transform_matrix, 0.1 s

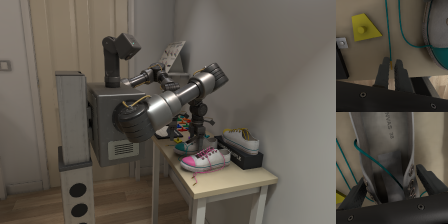R 504 8 40, 0 0 -100, -13 -99 0, 89. L 417 130 50, 1 0 -100, -44 -90 0, 12. Base. Camera -154 -898 507, 45 86 -25, 89 -46 4
right matrix: 0.991 -0.135 -0.001 0.504 -0.135 -0.991 0.000 0.008 -0.001 0.000 -1.000 0.040; gripper: 0.089
left matrix: 0.900 -0.436 0.005 0.417 -0.436 -0.900 -0.001 0.130 0.005 -0.001 -1.000 0.050; gripper: 0.012
base: 0.000 0.000 0.000

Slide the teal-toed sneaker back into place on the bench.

right matrix: 0.991 -0.135 0.000 0.504 -0.135 -0.991 0.000 0.008 0.000 0.000 -1.000 0.039; gripper: 0.086
